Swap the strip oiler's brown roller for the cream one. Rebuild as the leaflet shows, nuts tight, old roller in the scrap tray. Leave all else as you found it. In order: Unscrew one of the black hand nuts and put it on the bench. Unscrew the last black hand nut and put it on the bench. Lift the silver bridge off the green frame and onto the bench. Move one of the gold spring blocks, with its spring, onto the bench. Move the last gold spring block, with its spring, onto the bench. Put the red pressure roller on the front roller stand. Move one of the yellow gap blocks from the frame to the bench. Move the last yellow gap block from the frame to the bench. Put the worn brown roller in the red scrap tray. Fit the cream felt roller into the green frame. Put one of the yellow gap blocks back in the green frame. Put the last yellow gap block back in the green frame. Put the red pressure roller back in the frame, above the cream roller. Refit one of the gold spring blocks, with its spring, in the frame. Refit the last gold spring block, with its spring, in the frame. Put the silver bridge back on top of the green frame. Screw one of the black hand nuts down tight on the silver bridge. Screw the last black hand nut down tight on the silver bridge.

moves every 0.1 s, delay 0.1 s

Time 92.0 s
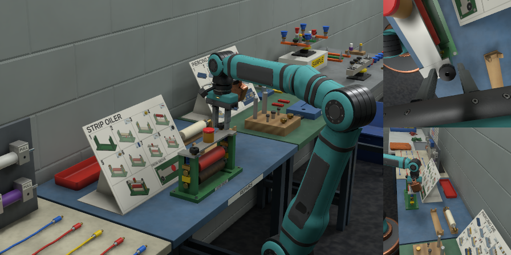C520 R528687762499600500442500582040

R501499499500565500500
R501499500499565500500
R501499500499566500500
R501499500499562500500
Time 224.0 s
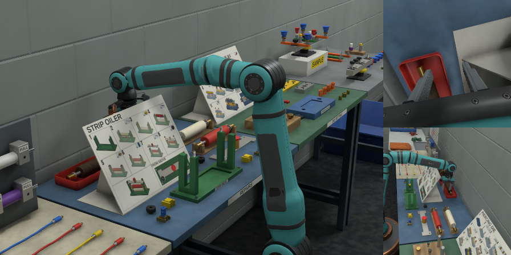C520 R451706782511599499584490446058

R543499550501500502500
R543499551501500502500
R543499551501500502500
R543499551501500502500
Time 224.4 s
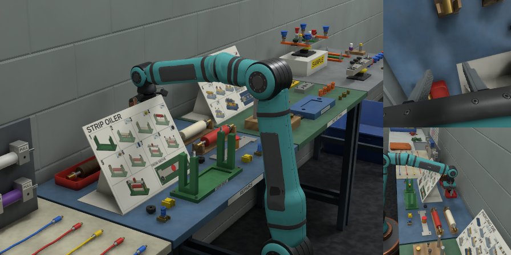C520 R467706801508600499584493446058

R543499551501500502500
R542499551501500502500
R542499550501500502500
R542499550501500502500
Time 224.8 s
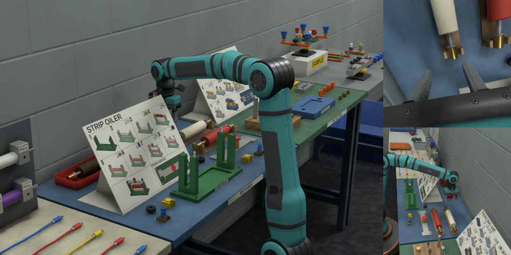C520 R482706819504600499584496446058

R543499551501500502500
R543499551501500502500
R542499550501500502500
R540499547
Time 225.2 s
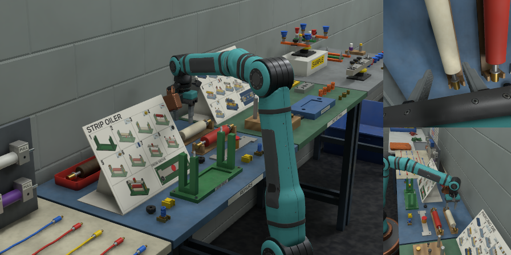C520 R497706838501600499584499446058

R532499538501500501500
R522499527
R511498514
hold
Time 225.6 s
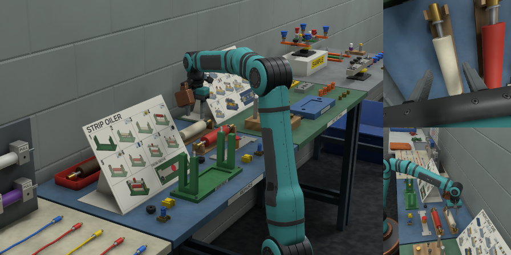C520 R506707849500600500584500446058

hold
R501498499
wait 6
R500507498
R500516498
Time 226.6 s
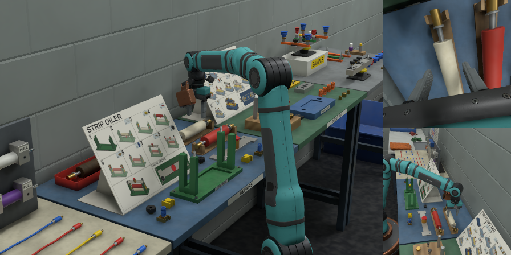C520 R506707849500600500584500446058

R500527498
R500532498
R500531498
R500526499
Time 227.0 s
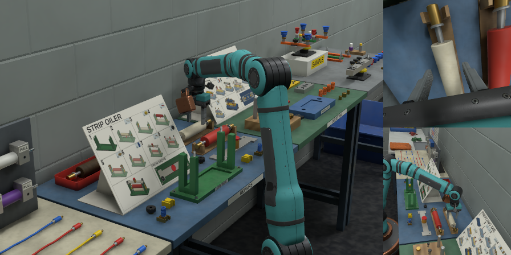C520 R506717849500600500584500446058

R501515499
R501506499
hold
hold
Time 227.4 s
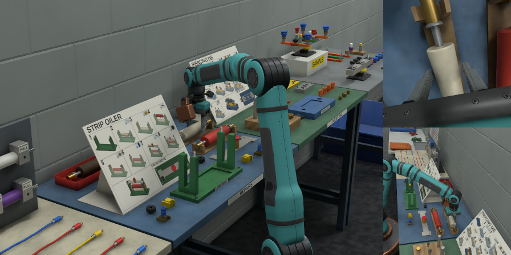C520 R506722849500600500584500446058

R500498499500500501460
R500498499500500501460
R501498499500500500460
R501499499500500500490
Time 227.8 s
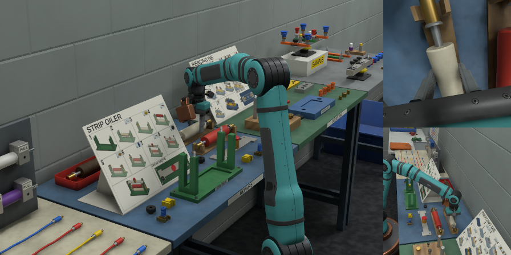C520 R506722849500600500584500446043

R501499499500500500490
R501499499500500500490
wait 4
R500490499
R500481498
R502466492
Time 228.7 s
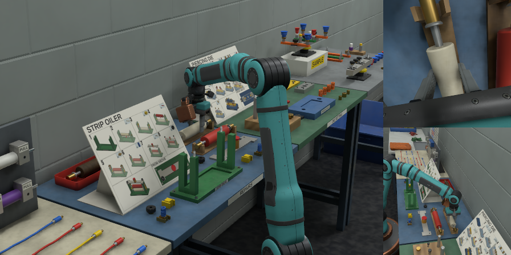C520 R506721849500600500584500446043

R505455485
R509453471
R513456458
R516460449
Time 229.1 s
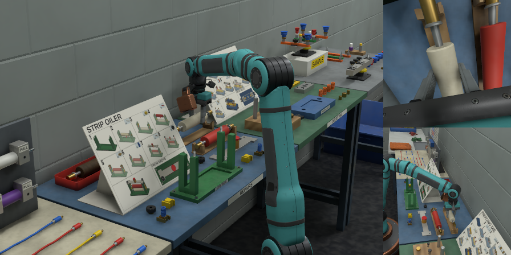C520 R508707843500600500584500446043

R517461447
R516462448
R516462447
R516462447
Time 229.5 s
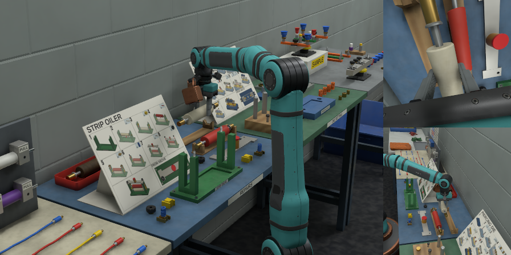C520 R514694824500600500584500446043

R517462447
R516462447
R516463447
R515466444
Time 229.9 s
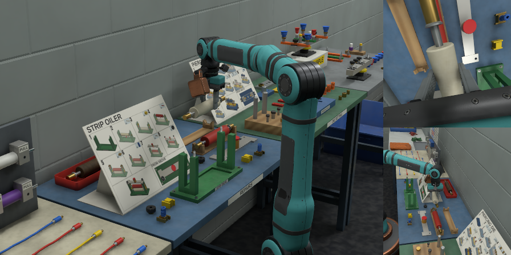C520 R520681805500600500584500446043

R513470442
R509479439
R505489437
R500501435
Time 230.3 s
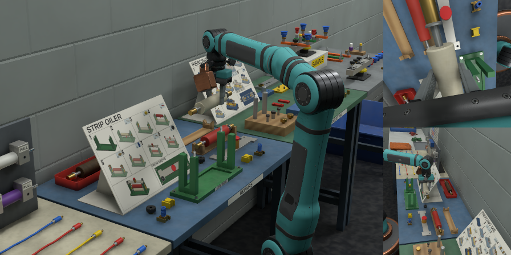C520 R524672784500600500584500446043

R496509436
R494514437
R493516438
R493517439
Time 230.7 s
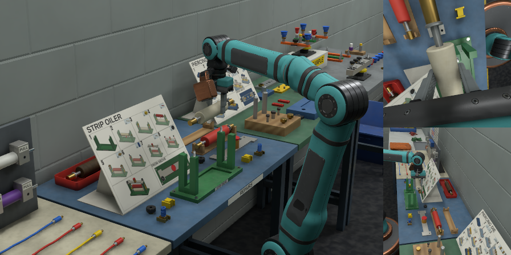C520 R523676761501600501584500446043

R493517442
R494513454
R496508468
R498504483
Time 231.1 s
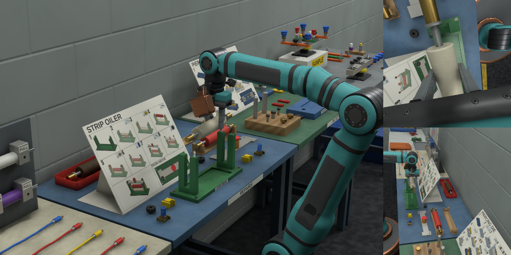C520 R520682742501600501584500446043

hold
hold
hold
R500498500
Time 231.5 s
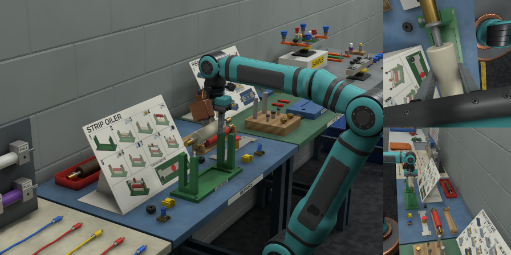C520 R520683739500600500584500446043

hold
hold
R500499500
hold
hold
R501498500
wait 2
R501505500
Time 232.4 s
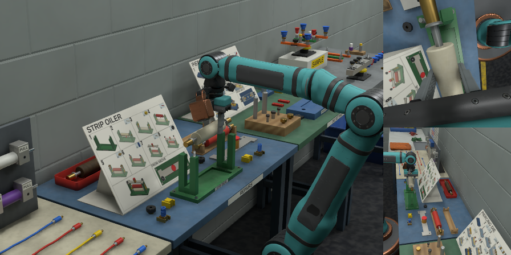C520 R520683739500600500584500446043

R501513500
R500519500
R500520499
R500521499
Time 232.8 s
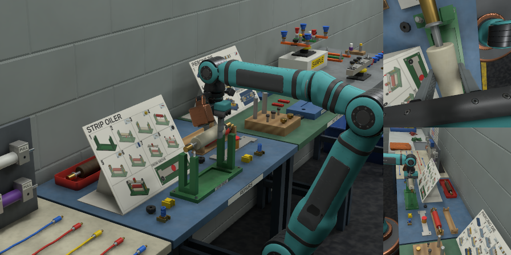C520 R520689740500600500584500446043

R501521499
R501525500
R501530500
R501536500
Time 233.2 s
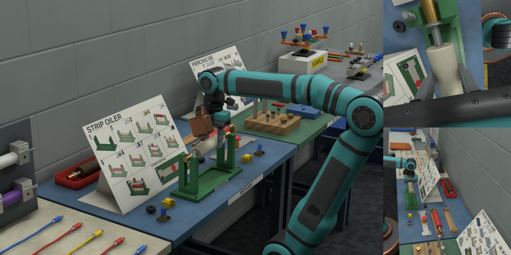C520 R520699740500600500584500446043

R501538500
R501539499
R501536499
R501529499
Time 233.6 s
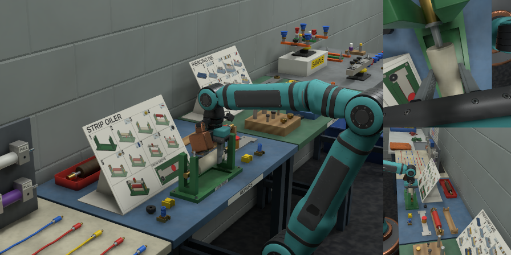C520 R520714739500600500584500446043

R501520500
R500510500
hold
hold
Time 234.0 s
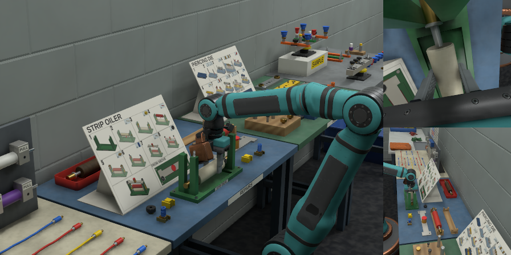C520 R520720740500600500584500446043

hold
hold
hold
R500500500
hold
hold
R501498500
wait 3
R500499500500500500515
hold
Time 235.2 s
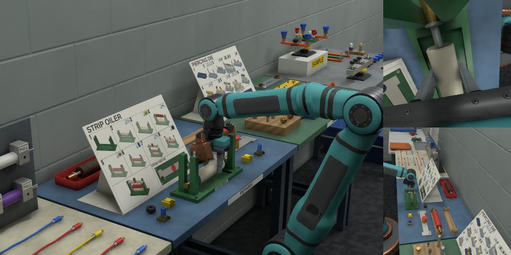C520 R520720740500600500584500446044

hold
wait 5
R501499499
hold
hold
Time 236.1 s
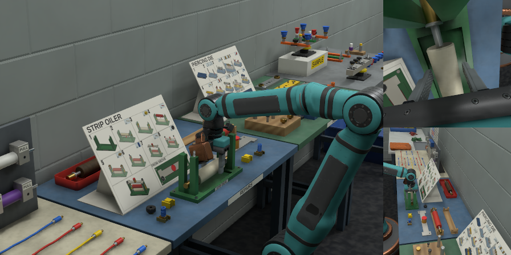C520 R520719739500600500584500446058

R501499500
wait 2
R501492500
R501482500
R501468500
R501458498499501501485
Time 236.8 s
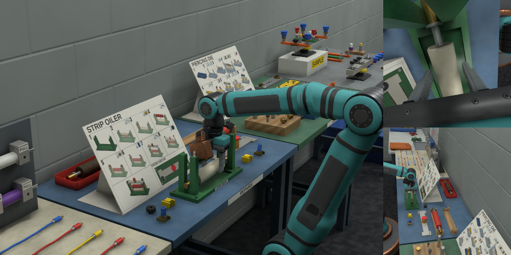C520 R520716739500600500584500446058

R500459490498504502500
R500468479496509503500
R499484461493518506500
R498497446490525509500
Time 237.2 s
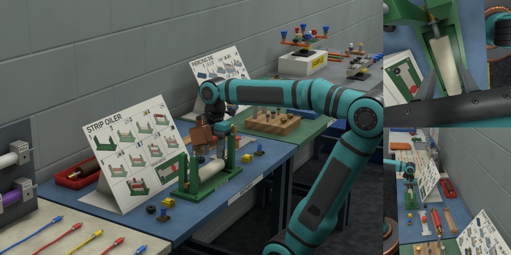C520 R520703735497600497580500440043

R498505437489530512500
R498507435489531514500
R498507441490528514500
R498506449492524513500
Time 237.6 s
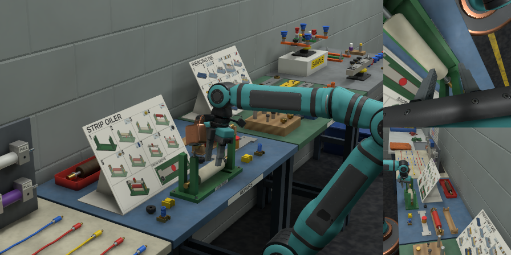C520 R519704713481597489553501415043

R497505456494522512500
R495504463495519511500
R494504471497516509500
R493504476497515508500
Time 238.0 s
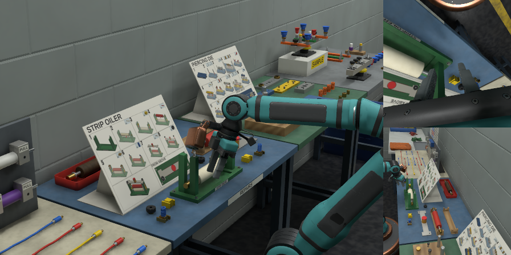C520 R518706697465593490528501404043

R492504477498515508500
R490504479498515509500
R485505482499516510500
R481506485499517510500
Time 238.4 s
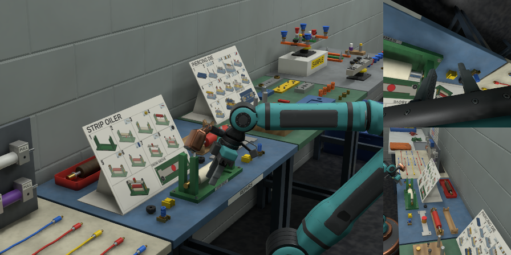C520 R515707690455589496509501400043

R477506486500518511500
R469508490501520512500
R460510495502523513500
R451511500503526514500
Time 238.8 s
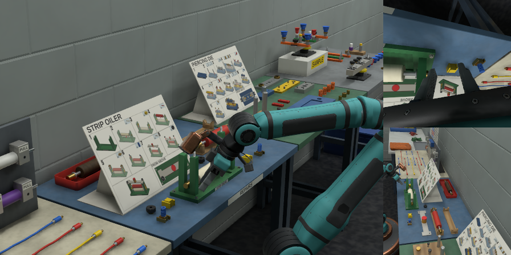C520 R506710686443582509485501401043

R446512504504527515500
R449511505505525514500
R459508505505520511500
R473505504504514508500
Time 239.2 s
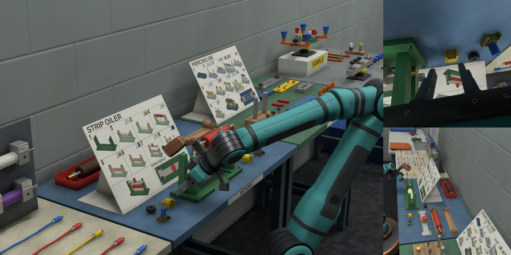C520 R488714687437571532454500411043

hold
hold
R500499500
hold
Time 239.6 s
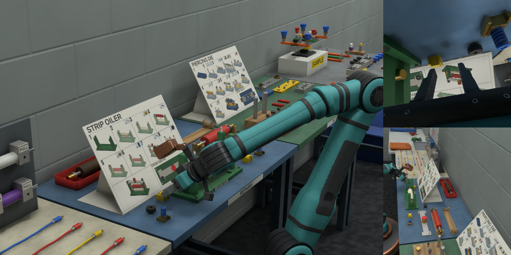C520 R483715688437567540446500416043

hold
R497499506500500500519
R492500513500501500500
R485502523500502500500
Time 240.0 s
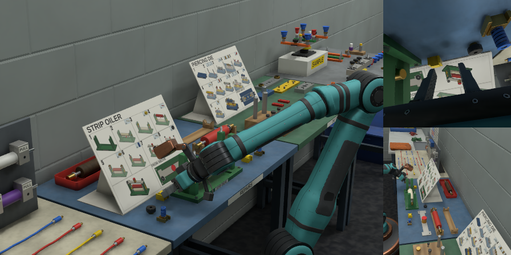C520 R482715689437567540446500416062

R482505529
R485513524
R491520515500501500500
R497523506
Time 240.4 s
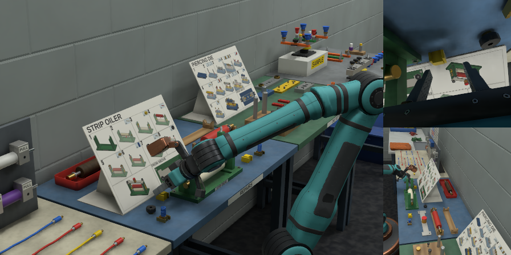C520 R476718698438567541445500416062

R499520502
R500512500
hold
hold
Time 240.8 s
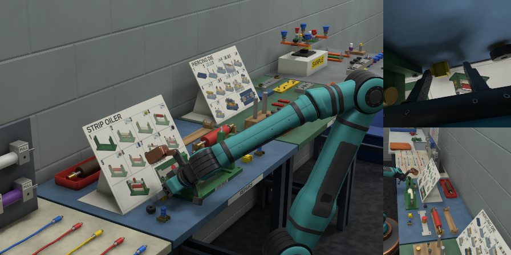C520 R475725699438567541444500417062

hold
R501499500500500500460
R501499500500500500460
R501499500500500500460
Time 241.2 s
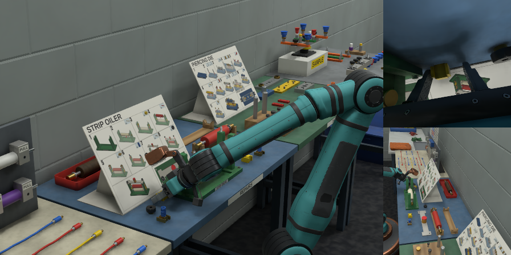C520 R475725699438567541444500417038

R500499500500500500469
hold
hold
R501499499
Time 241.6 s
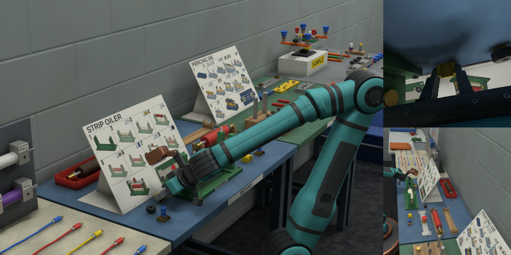C520 R475725699438567541444500417030

hold
hold
hold
R499491497
R497482495
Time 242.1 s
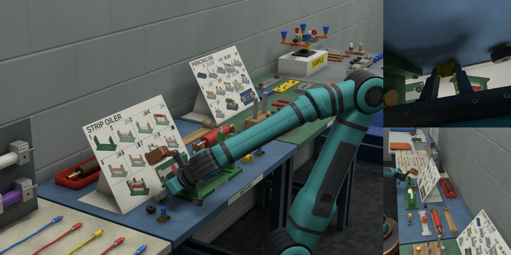C520 R475724699438567541444500417030

R496465493
R497452494
R500441497
R505437500500499500500
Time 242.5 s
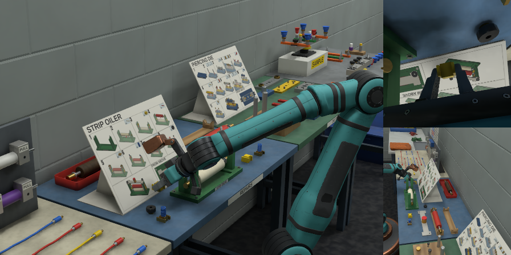C520 R474709697438567541444500417030

R515438505
R527443510
R540454516501499501500
R548466519
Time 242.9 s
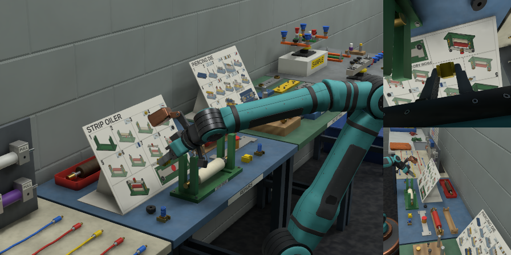C520 R484687701437567540446500416030

R548480519
R542491516500500500500
R527504511
R514513506
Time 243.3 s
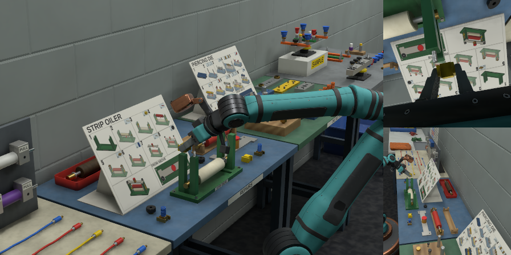C520 R498685706437567540446499416030

R504512502
hold
hold
R499500499
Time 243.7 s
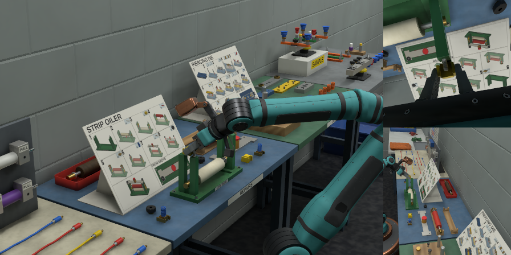C520 R498688707437567540446500416030

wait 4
R499500499
hold
hold
hold
R499501500
R499502500
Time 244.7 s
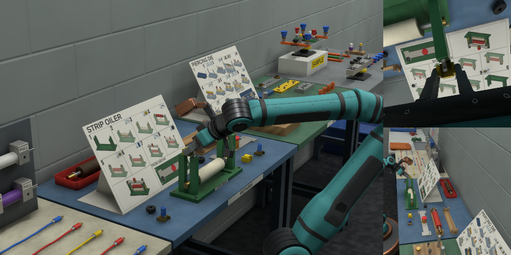C520 R498688707437567540446500416030

R499505500
R500506500
hold
R500502499
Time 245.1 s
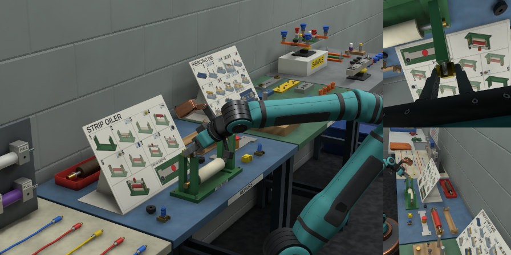C520 R498690707437567540446500416030

hold
hold
hold
R500507500
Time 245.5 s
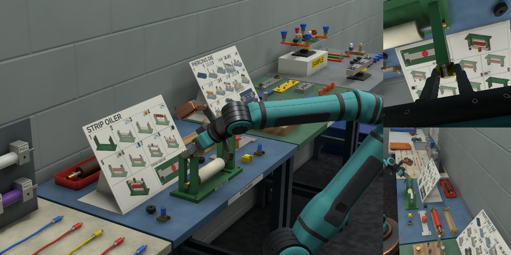C520 R498690707437567540446500416030

R500516500
R500527500
R500534499
R500538499
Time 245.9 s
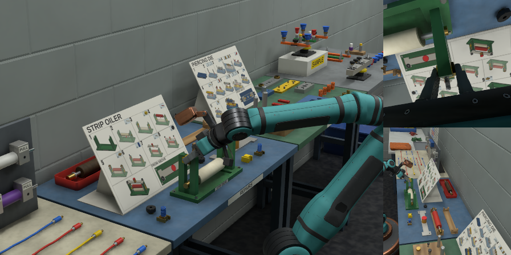C520 R498698707437567540446500416030

R500538499
R500531499
R500523499
R500512500
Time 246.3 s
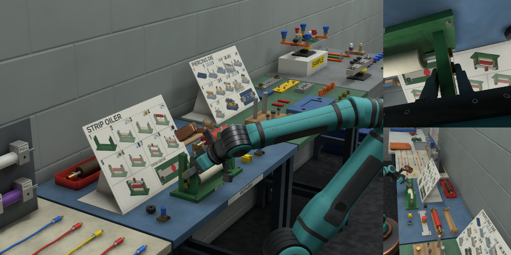C520 R498710707437567540446500416030

hold
hold
R500500499
hold
R500500499500500500513
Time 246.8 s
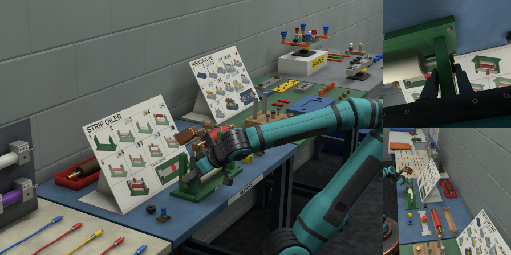C520 R498711707437567540446500416030

hold
hold
hold
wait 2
R499491500
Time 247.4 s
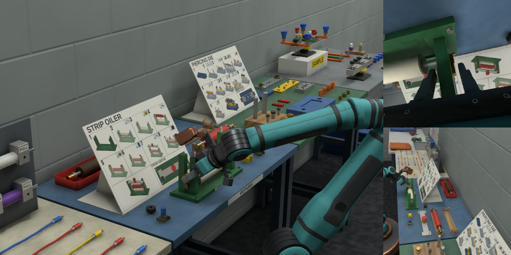C520 R498712707437567540446500416043

R499481500
R500466500
R500454499
R500447499
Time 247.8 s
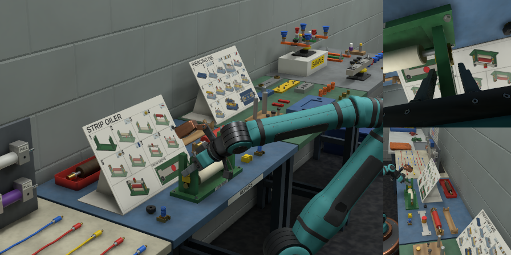C520 R498701707437567540446499416043

R501446501
R507449510
R514453520
R519463525
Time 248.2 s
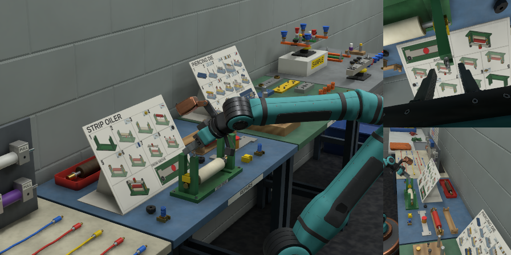C520 R500683710437567540446500416043

R521472526
R520479526
R519483525
R518487524
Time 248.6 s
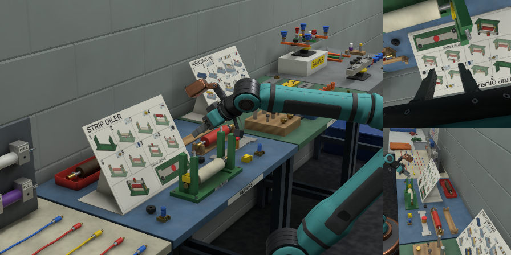C520 R508674719437567539446499416043

R517490523
R516491522
R515491522
R515493522
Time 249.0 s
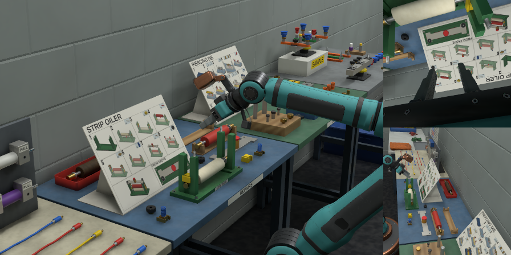C520 R514670727437567539447499416043

R515495522
R516497522
R516497522
R516498522
